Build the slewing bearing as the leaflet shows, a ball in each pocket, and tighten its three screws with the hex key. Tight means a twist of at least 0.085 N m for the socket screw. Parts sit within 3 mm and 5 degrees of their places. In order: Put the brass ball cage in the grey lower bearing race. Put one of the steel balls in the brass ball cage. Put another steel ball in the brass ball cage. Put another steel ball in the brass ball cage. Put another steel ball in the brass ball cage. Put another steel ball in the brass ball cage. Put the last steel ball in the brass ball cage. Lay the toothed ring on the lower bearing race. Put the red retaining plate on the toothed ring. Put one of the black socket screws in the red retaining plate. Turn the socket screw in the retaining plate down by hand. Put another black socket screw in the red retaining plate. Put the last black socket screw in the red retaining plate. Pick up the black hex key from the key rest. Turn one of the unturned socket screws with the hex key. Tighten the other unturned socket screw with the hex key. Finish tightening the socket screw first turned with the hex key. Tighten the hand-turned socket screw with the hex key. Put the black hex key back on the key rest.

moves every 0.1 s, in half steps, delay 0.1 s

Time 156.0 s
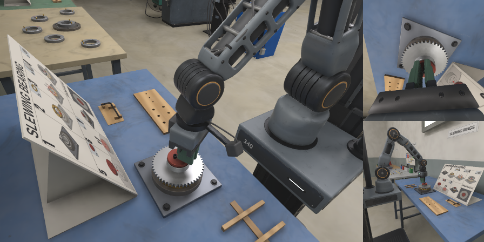C539 R508601338500600500452500412009e564494366

hold
R500502500
R500504502
R500504500
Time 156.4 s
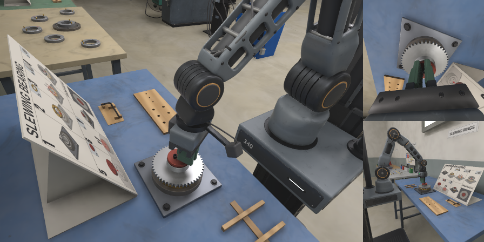C539 R508601338500600500452500412009e564495366

R500504500
R500500500
hold
hold
hold
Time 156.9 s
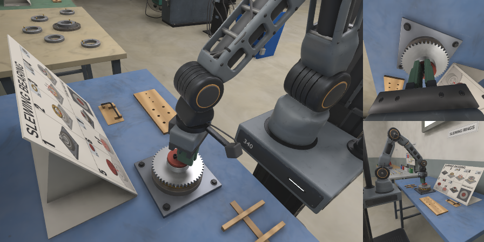C539 R508602338500600500452500412009e564495366

hold
hold
R500500500500500500506
hold
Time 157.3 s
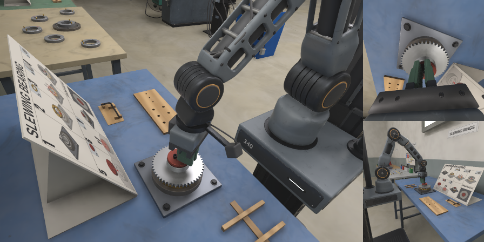C539 R508602338500600500452500412009e564495366

hold
hold
hold
hold
R500484500
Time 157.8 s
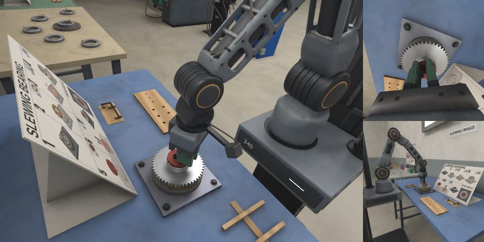C539 R508602338500600500452500412015e564495366

R498468502500500500503
R489472511500504500500
R478488526500508500506
R458500549500512500500
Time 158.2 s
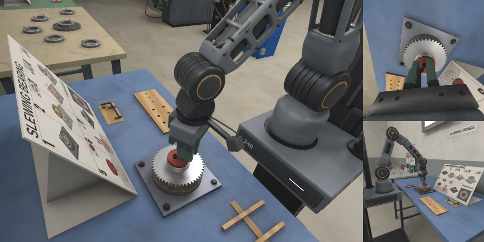C539 R507597339499600500451500413018e566494367

R443500568500514500503
R434500579500514500500
R432498581500514500500
R432500577500514500500
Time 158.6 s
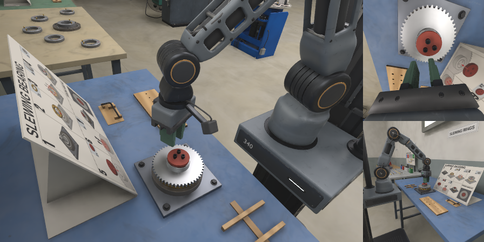C539 R496597351500600499443499418024e561495370

R435502573500514500500
R437506570502514500500
R437506570502516500503
R435508569502516500500
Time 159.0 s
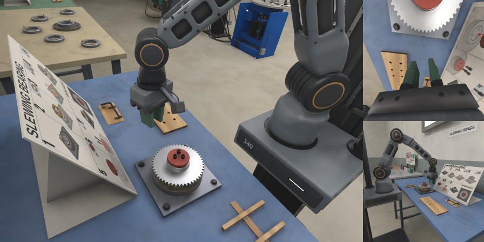C539 R483598367500600499435500424024e552499375

R433510571500516502500
R433514569500516502500
R435516565500516500505
R437518562502514500500
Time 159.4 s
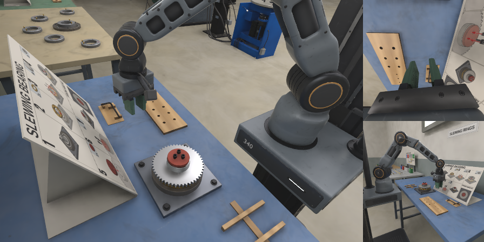C539 R469600382500600499427499432027e541506380

R440520560502514500500
R444522560502516502500
R448524558500516502500
R456524549500512502500
